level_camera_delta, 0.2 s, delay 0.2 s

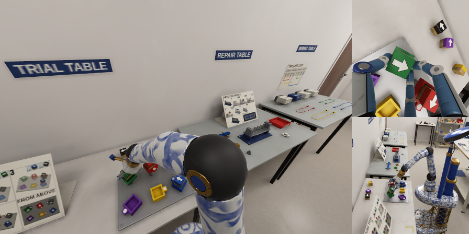R -242 549 402, -38 85 37, 59 -9 81, 36, tips 0 -51 148, 11 6 146, -12 6 146. Base. Camera 678, 0 50 87, 100 0 0

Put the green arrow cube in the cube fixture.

R500517502502498501485t500505500i499497499m501497499 B500500500
